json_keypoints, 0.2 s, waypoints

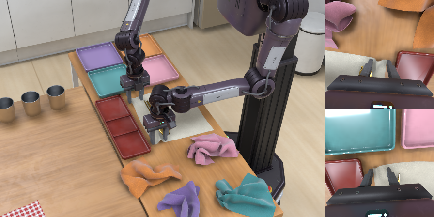R 455 -129 13, 0 -1 -100, -100 1 0, 40. L 462 121 13, 0 0 -100, 100 0 0, 40. Base. Camera 1023 1300 1339, -33 -67 -67, -91 42 3
{"right": {"points": [455.2, -128.1, 133.1, 484.8, -129.4, 13.0, 425.2, -128.9, 13.2]}, "left": {"points": [461.8, 121.1, 133.2, 492.1, 121.2, 13.3, 431.7, 121.5, 13.2]}, "base": [0.0, 0.0, 0.000]}

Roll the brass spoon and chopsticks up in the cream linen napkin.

{"right": {"points": [453.5, -129.2, 130.4, 481.4, -130.1, 10.3, 424.8, -129.1, 10.5]}, "left": {"points": [458.9, 121.8, 129.6, 487.0, 122.0, 9.5, 430.6, 122.2, 9.6]}, "base": [0.0, 0.2, 0.001]}
